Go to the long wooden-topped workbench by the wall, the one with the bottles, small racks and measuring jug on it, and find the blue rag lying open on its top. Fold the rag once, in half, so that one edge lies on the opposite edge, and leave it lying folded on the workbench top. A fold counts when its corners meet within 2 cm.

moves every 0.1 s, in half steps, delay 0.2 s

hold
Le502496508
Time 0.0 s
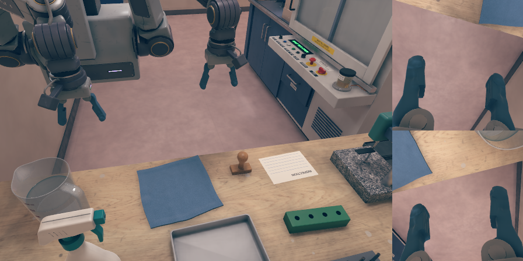C540 R432595371500600500402500480072e381528407 L513592408500600500402500480072e459521433

Le507490522
Le511484534
hold
Le508490520
hold
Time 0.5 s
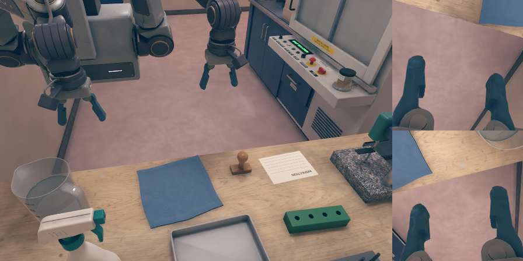C540 R432595371500600500402500480072e381528407 L513593408500600500402500480072e460520436

hold
hold
hold
B501503502
B503513510
B507528520
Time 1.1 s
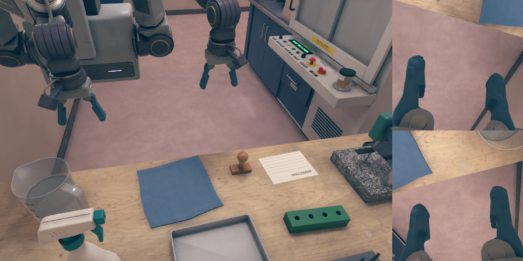C540 R432595371500600500402500480072e381528407 L513592409500600500402500480072e461518439

B510542530
B511551536
B512554538
B511551536
B509543531
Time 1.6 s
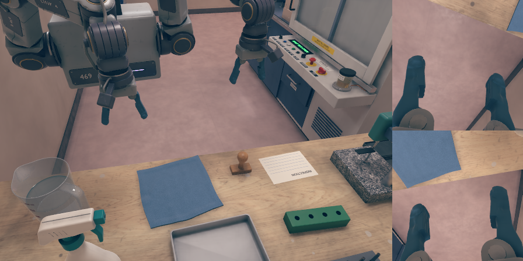C540 R461595374500600500404500471072e402528404 L537592419500600500404500471072e479518443

B507530522
B503514510
hold
hold
hold
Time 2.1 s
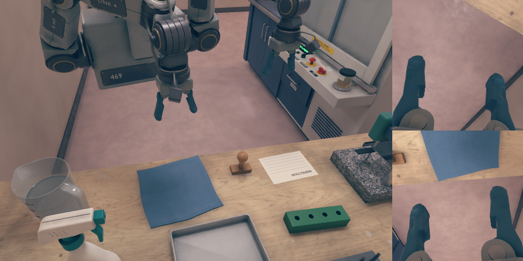C540 R485595378500600500407500463072e428528404 L558592429500600500407500463072e501518450

hold
hold
hold
R498500491500492500497 L490500482500512500497
R496500481500484500494 L475502460500524500493
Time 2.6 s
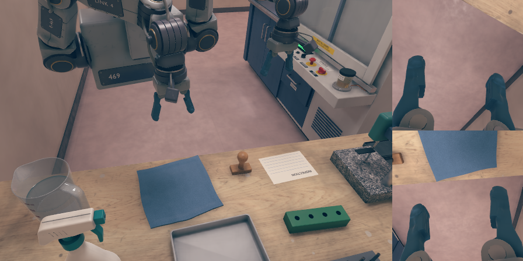C540 R484595378500600500407500463072e427528404 L557592429500600500407500463072e500518450

R493502466502478500500 L457504432502536502500
R491506453502474500492 L445506411502542502489
R492512447502472498500 L437510399502546502500
R490514447502472498496 L436514395500546502496
R490518449502472500500 L435520397499546504500
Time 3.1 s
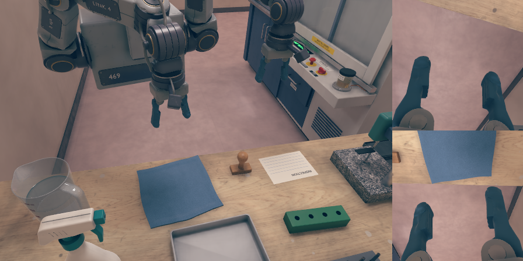C540 R483595372500600501413500451062e428529403 L550593417499600501401500483061e498519447

R490522449500472500497 L437524399499546504496
R492528451500472500500 L439530402499546504500
R492532451500472498496 L440532402499546504496
R491536453502472498500 L440538406499546504500
R491538453502472498496 L443542409499546504496
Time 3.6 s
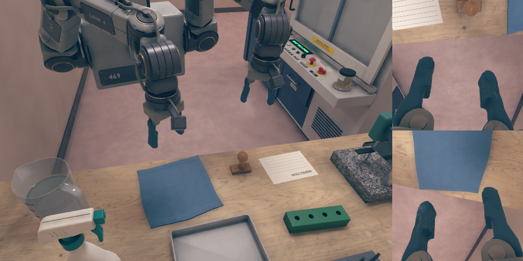C540 R481600361500600503425501434054e430533399 L536598396498600503402498517052e498523440

R493544456502472500500 L444548413500548502500e514538452
R492548458500470500497 L448552416500548502496e516540452
R494552460500470500500 L449554418498546502500
R494556462500472498496 L453558421497546504496
R493560464502472498500 L454564425497546504500
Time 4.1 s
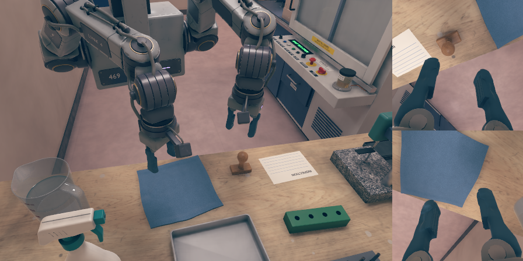C540 R479609352499600504441503419045e433539394 L525608377498600505413496550042e501531429

R493564466502472498496 L457570430499546504496
R494570468502472500500 L460574435500546502500
R494574470500472500497 L463578439500546502496
R495578473500472500500 L466584446500546502500
R497578477500472498497 L471586453500546502497
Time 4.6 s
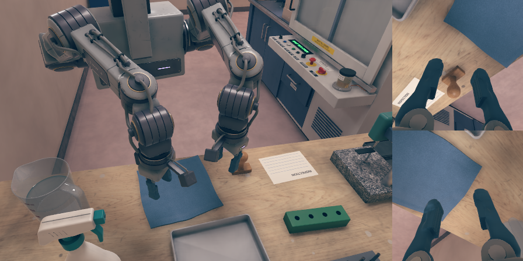C540 R478623344498600506459505409036e435549388 L515622361497600506435494576033e504545418

R497570483500474498500 L480576467498544502500
R498556489500476498500 L488560477498538502500
R499534496 L494536489498526502500
R500516498500492500500
hold
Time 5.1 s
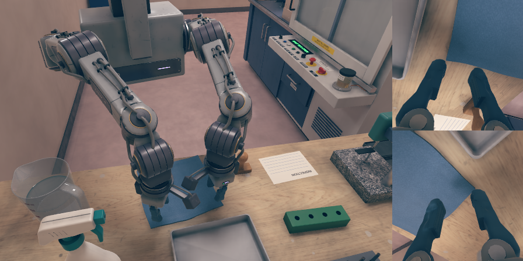C540 R477637340498600507478506403031e438560384 L510637354497600507462492592027e506562410

hold
hold
R502526500 L502526502
R504550501500502500500 L503550507500502500500
R504562503 L503562507
R502554502 L501556504
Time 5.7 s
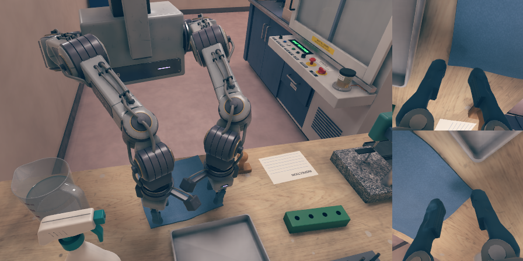C540 R477639340497600506480506402031e438562383 L510639353497600506465493593027e506565410

R500542500 L500542500
R500532500500500500494 L498532500500500500495
R502520502 L497520504
R503510507500500500487 L499510506500500500490
R502506509 L498504508
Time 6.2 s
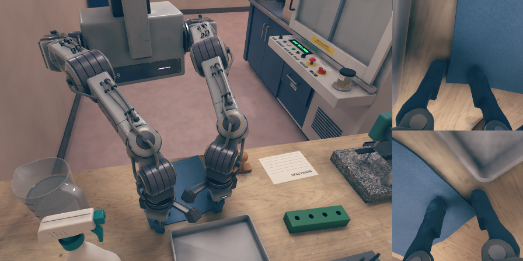C540 R478650340497600507479506402031e439570382 L511650354497600507466493594027e506572408

R503506513500500500484 L498504510500500500491
R502504513 L498504510500500500492
R500504510500500500494 L498504510
R500504510500500500494 L498502508500500498497
R500504510 L498504510
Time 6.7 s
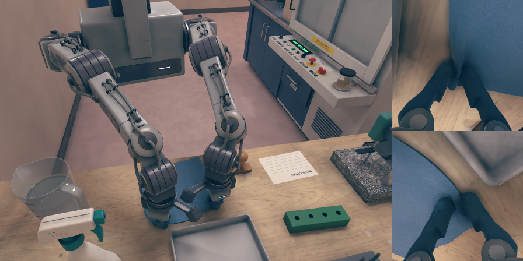C540 R478651341497600507479506402012e440570383 L510651355497600507466493594008e505571408

R500502510 L498502510
R500504512 L498502510500500500500
R500502510 L498502510
L498500508
R499496506 L499496506
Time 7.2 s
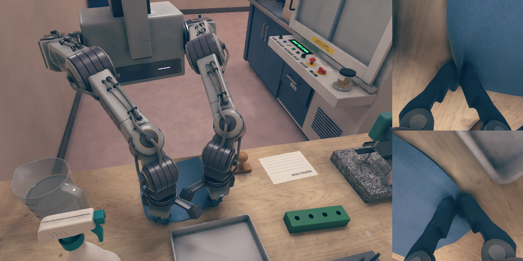C540 R479651343497600506479506402003e440568383 L510651356498600507466493594003e503569409

R499488506498500500500 L499488504498498500500
R499474506495500497500 L499474504494498499500e487454512
R497460505489500496500 L497460505489500496500e480432518
R496450509487500495500 L494452511487500495500e481420525
R493452513485500495500 L493452515487502493500e480424529
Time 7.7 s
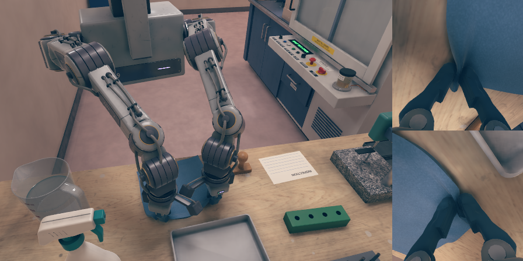C540 R479649345498600505479505402004e440565384 L509649357498600505465494594003e501566409

R496466511 L495466513491500496500
hold
hold
hold
hold
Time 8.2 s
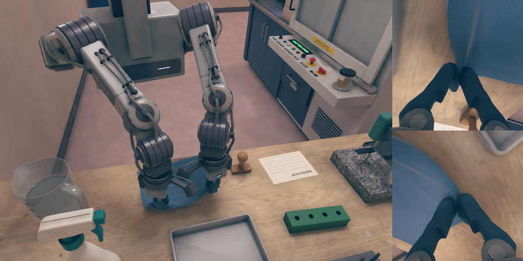C540 R478641346501600497479497402004e438553387 L508641360501600497466503594003e498552414

hold
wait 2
Le514494503
Le530490504
Le542488506
Le546494503
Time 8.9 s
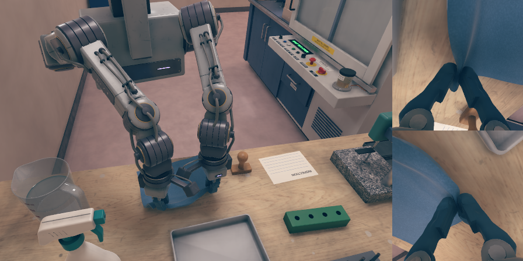C540 R478641346501600497479497402004e438553387 L508641360501600497465503594003e499552414

Le546500503
Le547506501
Le547514499
Le546522497
R496492507496500499500 L498492508496500497500e540510502
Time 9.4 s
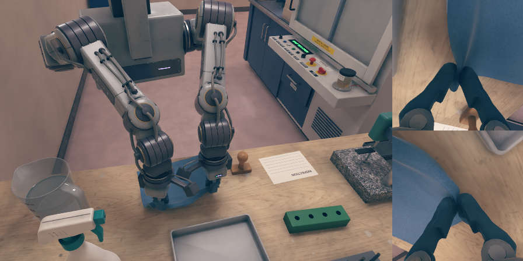C540 R478641346501600497479497402004e437554387 L508641360501600497466503594003e508551415

R492476521491500496500 L494476521491500494500e533480517
R486462540485500495500 L488464540485500493500
R478458557481500494500e472420539 L480458559481500492500
R471466572477500493500 L473466574477500491500
R467478583475500491500e467430542 L468478585475500491500
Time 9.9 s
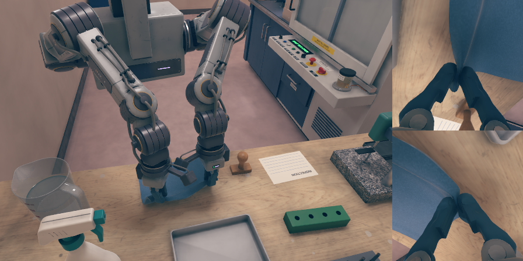C540 R476637350503600491479492403003e436548389 L507637364503599491466510593003e517549417

R465496589475500491500e474446538 L465496589475500491500
R466512587475500491500e486466530 L467512589477500491500
R469528579477500493500e499488514 L471530582477500493500
R472542568477500493500e509512496 L475542570477500493500
R479550555479500494500e520530482 L480550555479500494500
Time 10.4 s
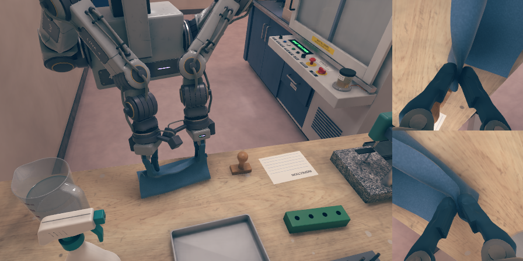C540 R469635368510596473478475406003e430534398 L500634381510596473467529590003e520538426

R484552540481498494500e530544475 L484554540481500492500
R491550525483500494500e535548479 L488552526485500493500
R495544515487500495500e532546482 L495544515487500495500
R498532508491500496500e525536489 L498532508490500498500
R499518504e513520495 L499516504494500499500
